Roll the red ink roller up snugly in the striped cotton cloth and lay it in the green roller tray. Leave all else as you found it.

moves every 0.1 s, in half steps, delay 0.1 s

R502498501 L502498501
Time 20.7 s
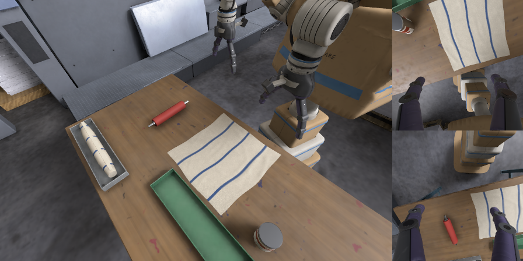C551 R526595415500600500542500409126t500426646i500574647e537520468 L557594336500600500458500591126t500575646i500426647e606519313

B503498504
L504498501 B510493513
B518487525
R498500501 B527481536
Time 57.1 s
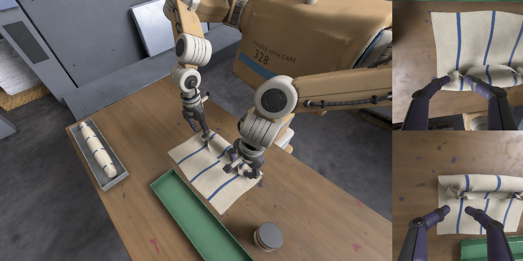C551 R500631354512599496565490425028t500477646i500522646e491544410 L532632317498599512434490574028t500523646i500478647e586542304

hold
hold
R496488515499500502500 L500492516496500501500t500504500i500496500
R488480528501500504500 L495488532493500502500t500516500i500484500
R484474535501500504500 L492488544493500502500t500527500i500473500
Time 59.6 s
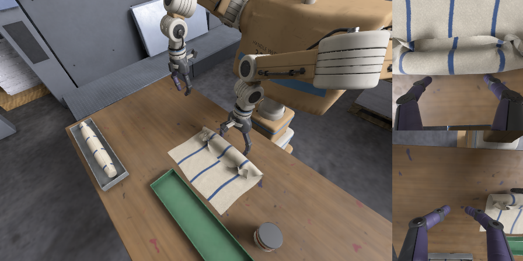C551 R484615397500600500566500425028t500477646i500522646e477529449 L532645350490599491434500575103t500560646i500440647e569546323

hold
R504496499
L504498499
hold
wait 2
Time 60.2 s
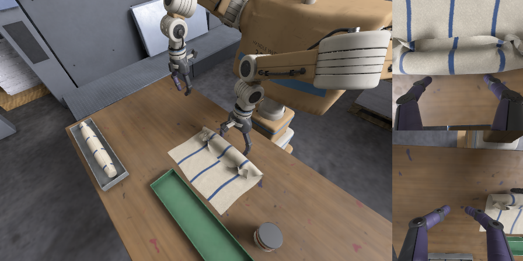C551 R484615397500600500566500425028t500477646i500522646e477529449 L532645350490599491434500575103t500560646i500440647e569546323

L499496496
L496496493
L494492492499500502500
L494488492
L492484492499500502500
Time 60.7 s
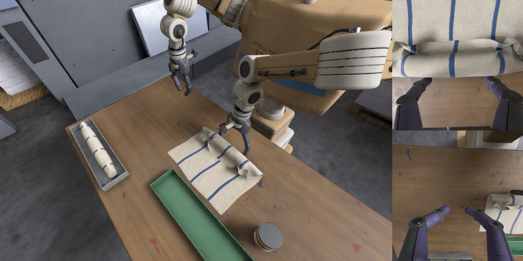C551 R484615397500600500566500425028t500477646i500522646e477529449 L530644349489599490434500575103t500560646i500440647e569546322

L491484489497500503500
L491486489
L491486489
L489486489499500502500
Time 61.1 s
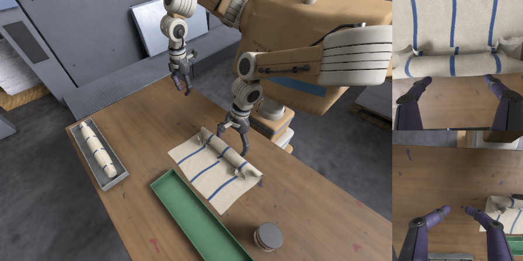C551 R484615397500600500566500425028t500477646i500522646e477529449 L528642347488599489434500575103t500560646i500440647e570544322

L487486486
L487488486497500503500
L488490484
L486490484
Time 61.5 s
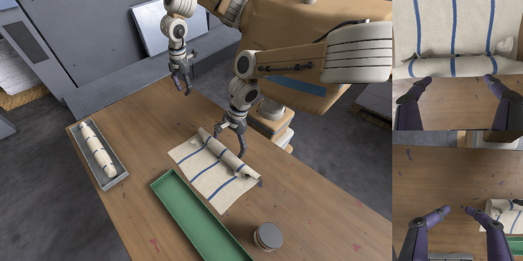C551 R484615397500600500566500425028t500477646i500522646e477529449 L525639344487598488434500575104t500560646i500440647e570543323

L486492484499500502500
L485492486
L485494486497500503500
L484494483
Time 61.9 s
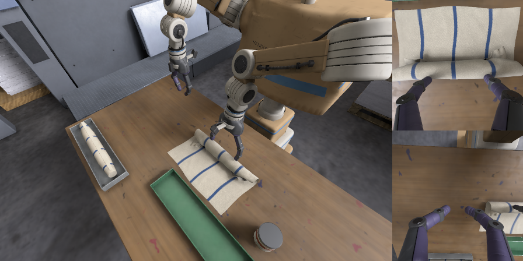C551 R484615397500600500566500425028t500477646i500522646e477529449 L520638340485598487434500575104t500560646i500440647e570542323

L484496483
L484498483499500502500
L486498484497500503500
L486500484
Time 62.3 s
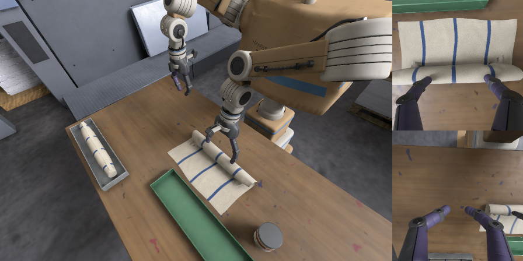C551 R484615397500600500566500425028t500477646i500522646e477529449 L517637337484598486434500575104t500560646i500440647e570543323

L484502483t500501500
L484502483499500502500
L486504484499500504500t500501500
L485504486
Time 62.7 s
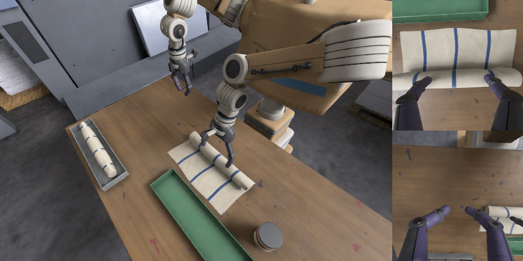C551 R484615397500600500566500425028t500477646i500522646e477529449 L512637333483597485434500575105t500561646i500440647e569544324

L487504486498500501500
L492502492
L501498498499500502500
L504498499t500499500
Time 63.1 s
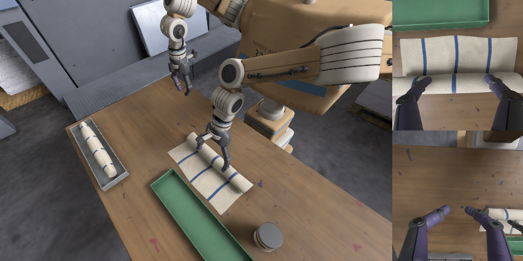C551 R484615397500600500566500425028t500477646i500522646e477529449 L510638331482597484434500575105t500562646i500440647e568545325

hold
hold
hold
hold
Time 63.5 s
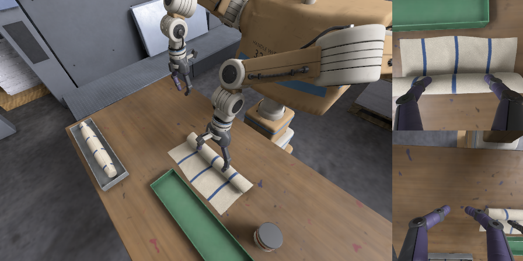C551 R484615397500600500566500425028t500477646i500522646e477529449 L510638331482597484434500575104t500561646i500440647e568545324

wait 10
L504496501
L504486501
L504478501
L507478504
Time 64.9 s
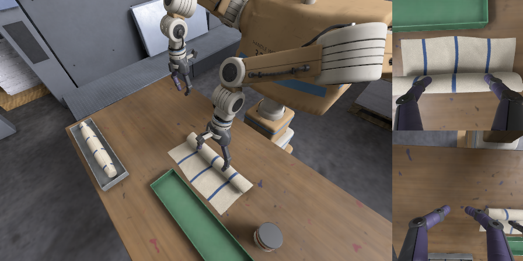C551 R484615397500600500566500425028t500477646i500522646e477529449 L510636331482597484434500575104t500561646i500440647e569544324

L511480507
L519484513
L528488520
L531496523
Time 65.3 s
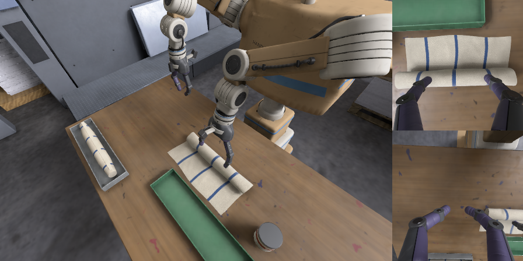C551 R484615397500600500566500425028t500477646i500522646e477529449 L513633334481597484434500575104t500561646i500440647e570541324

L528506520
L526514519
R502498499 L522520518
L515524512e493510504
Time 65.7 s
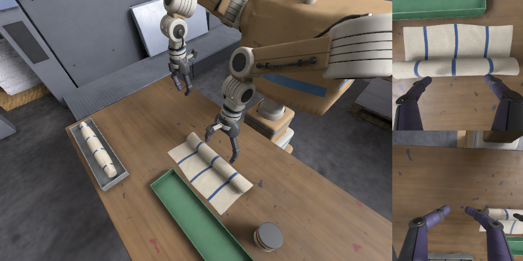C551 R484615397500600500566500425028t500477646i500522646e477529449 L518636338482597484434500575104t500561646i500440647e571542323

L511524507
L509524505
L508526502
L504524499
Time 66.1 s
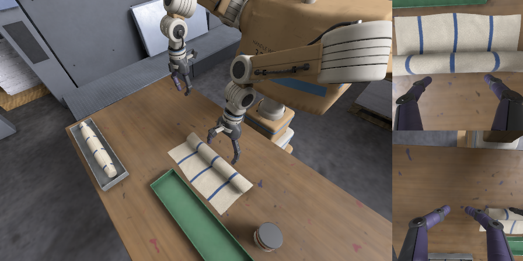C551 R484615397500600500566500425028t500477646i500522646e477528449 L519642339482597484434500575104t500561646i500440647e569545323

L502522499
L504512501
L504502501
hold
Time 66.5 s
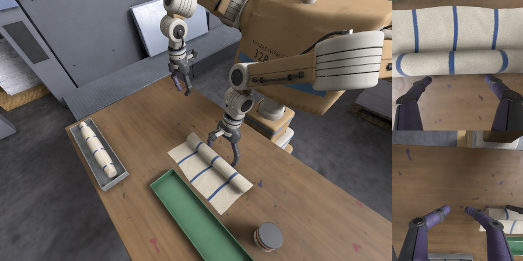C551 R484615397500600500566500425028t500477646i500522646e477528449 L519646339482597484434500575104t500561646i500440647e568547323

hold
L499498498
L495496495
L494492492499500502500
L494488492
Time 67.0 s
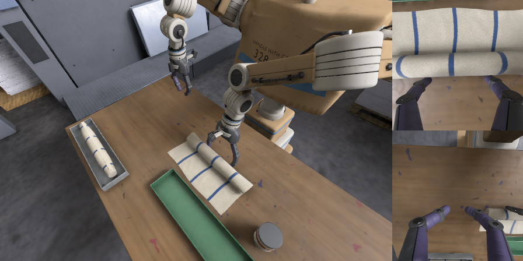C551 R484615397500600500566500425028t500477646i500522646e477528449 L518645338482597484434500575104t500561646i500440647e568547323

L494486492497500503500
L494484492
L492484490497500503500
L491484489
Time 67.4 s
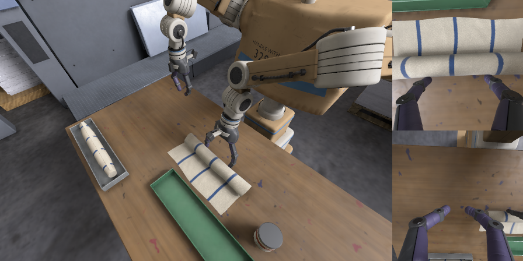C551 R484615397500600500566500425028t500477646i500522646e477528449 L516642336479596482434500575104t500561646i500440647e569546324

L491486489498500501500
L489488489497500503500
L487488486
L487488486499500504500
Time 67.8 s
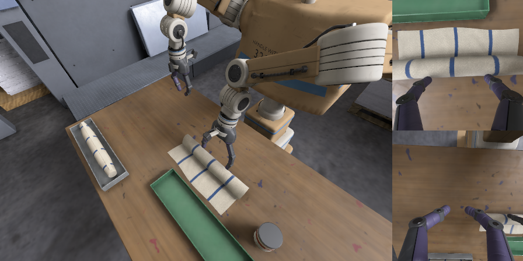C551 R484615397500600500566500425028t500477646i500522646e477528449 L513640334478596481434500575104t500561646i500440647e569545324

L487490486
L487490486497500503500
L487490486
L486492484497500503500
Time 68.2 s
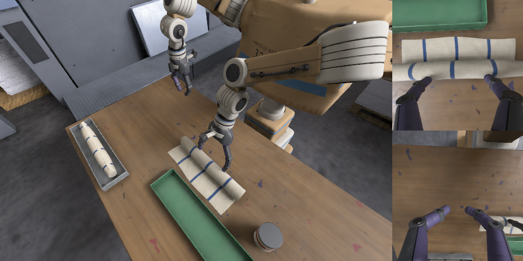C551 R484615397500600500566500425028t500477646i500522646e477528449 L510638331477595479434500575104t500561646i500440647e569544325

L486494484
L486494484499500504500t500499501
L486496484497500503500
L486496484
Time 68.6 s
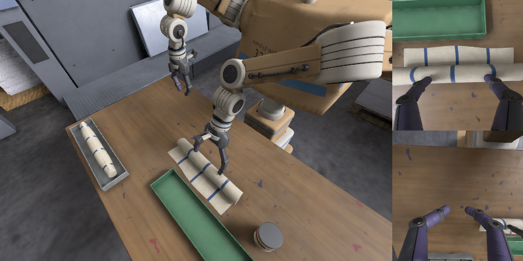C551 R484615397500600500566500425028t500477646i500522646e477528449 L506637327475594478434500575104t500561646i500440647e568545325

L486498484498500501500t500499500
L486500484497500503500
L487500486
L485502486497500503500
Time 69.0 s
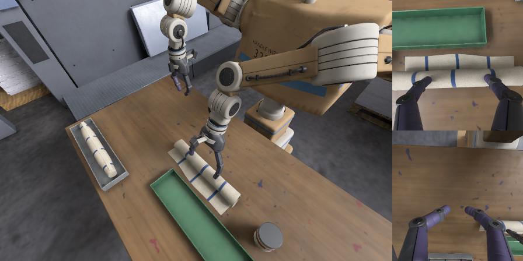C551 R484615397500600500566500425028t500477646i500522646e477528449 L502637324473593476434500575104t500561646i500440647e567546326

L485502486
L485502486497500503500
L485502486e496522501
L487502486497500503500e494524498
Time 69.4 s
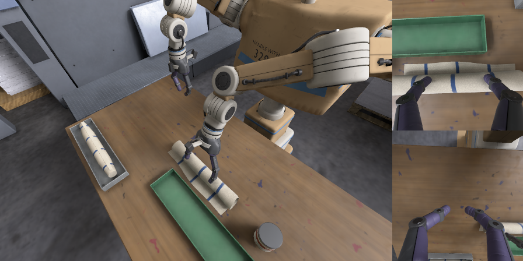C551 R484615397500600500566500425028t500477646i500522646e477529449 L498638320472593475434500575104t500560646i500440647e566549327

L488504484
L487504486497500503500
R504498501 L489508489
L489506489499500504500
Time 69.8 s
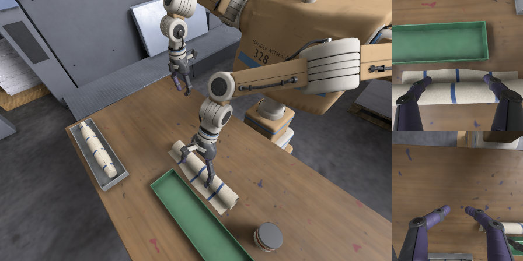C551 R484615397500600500566500425028t500477646i500522646e477528449 L494640317471592473434500575104t500560646i500440647e565553328

L494502492
L501498496
hold
hold
L507486504
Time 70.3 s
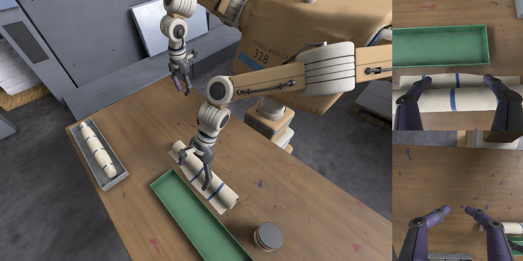C551 R484615397500600500566500425028t500477646i500522646e477528449 L493640316470591473434500575104t500560646i500440647e565554328

L509474505
L512470508501500498500
L516472511
L521478514503500497500
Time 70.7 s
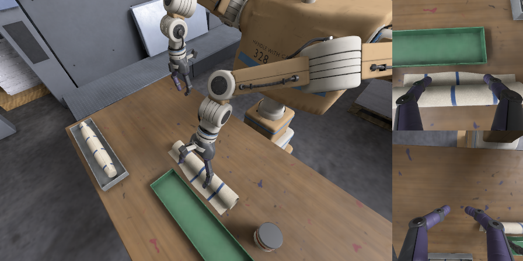C551 R484615397500600500566500425028t500477646i500522646e477528449 L494636318470592473434500575104t500560646i500440647e566549327

L524482517503500497500
L528486520503500497500
L533490523503500497500
L535496524503500497500
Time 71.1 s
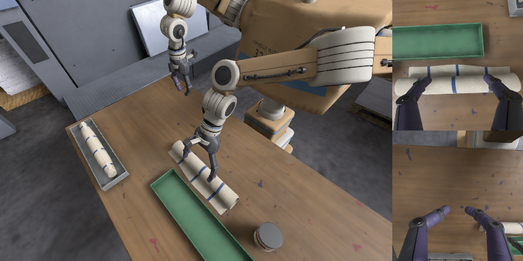C551 R484615397500600500566500425028t500477646i500522646e477528449 L499633322472593475434500575104t500560646i500440647e568545325

L533504523503500497500
L529512522
L527520522503500497500
L521524516
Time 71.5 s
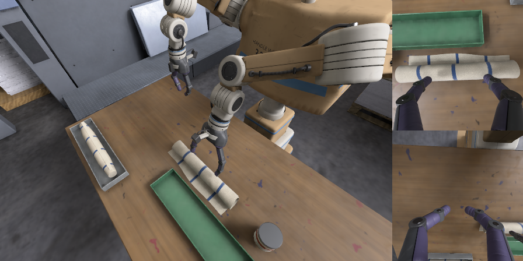C551 R484615397500600500566500425028t500477646i500522646e477528449 L505635327473593477434500575104t500560646i500440647e569545323

L514526508
L509528505
L508528502
L506528502
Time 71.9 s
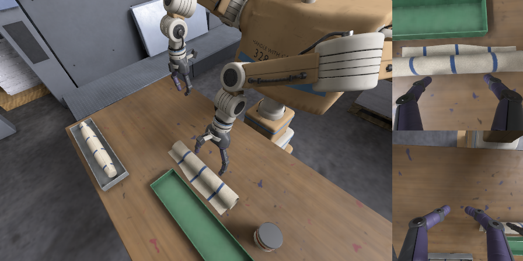C551 R484615397500600500566500425028t500477646i500522646e477528449 L507641329474594477434500575104t500560646i500440647e568549323

L504524501
L501514498
L497500495
L496492493
